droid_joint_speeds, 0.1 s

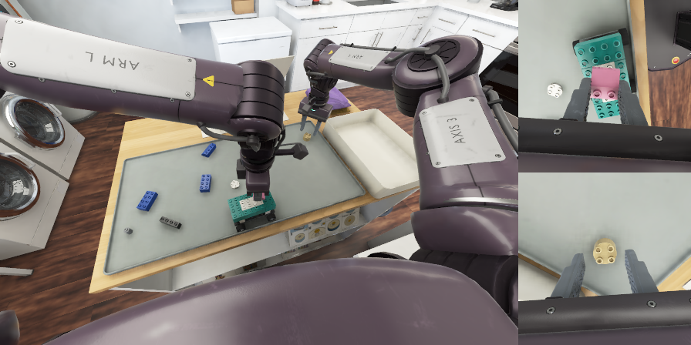R joints 107 26 -134 50 -70 35 -21, 635 -337 60, -1 1 -100, 70 71 0, 46. L joints 123 3 -103 108 -69 28 95, 353 -62 138, 0 1 -100, -98 19 0, 30. Torso joints 688. Base. Head -12 54. Camera 129 -19 539, 57 -12 -81, -21 -98 0

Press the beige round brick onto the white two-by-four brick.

[0.01, 0.00, 0.00, 0.01, 0.00, 0.00, 0.00, 0.58, -0.17, -0.09, -0.01, -0.02, -0.04, -0.21, 0.67, 1.00, -0.001, 0.000, 0.000, 0.00, 0.00, 0.00]
